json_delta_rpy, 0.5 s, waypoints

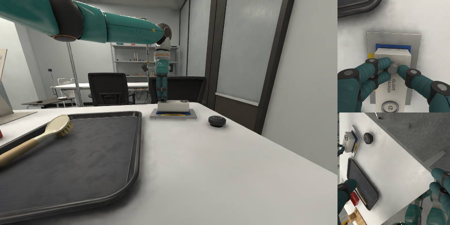R 437 -258 963, 23 60 -77, -27 -72 -64, 109, tips 0 -64 145, 12 63 146, -12 62 147. L 654 258 830, 0 0 -100, 94 33 0, 9, tips 0 14 145, 12 -12 147, -12 -12 147. Base. Head 22 17. Camera 178 35 923, 88 36 -30, 38 -93 0

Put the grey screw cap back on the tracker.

{"right": {"thumb": {"thumb_x": 0.0, "thumb_y": 0.3, "thumb_z": 0.0}, "index": {"index_x": 0.0, "index_y": -0.1, "index_z": 0.4}, "middle": {"middle_x": 0.0, "middle_y": -0.6, "middle_z": -0.1}}, "left": {"position": {"x": -0.1, "y": 0.0, "z": -4.0}, "grip": 0.00, "thumb": {"thumb_x": 0.0, "thumb_y": -8.3, "thumb_z": -3.4}, "index": {"index_x": 0.0, "index_y": 7.5, "index_z": -2.6}, "middle": {"middle_x": 0.0, "middle_y": 6.5, "middle_z": -2.5}}, "base": {"forward": -0.1, "left": 0.2, "turn_left": 0.0}, "head": {"pan": 0.2, "tilt": -0.1}}
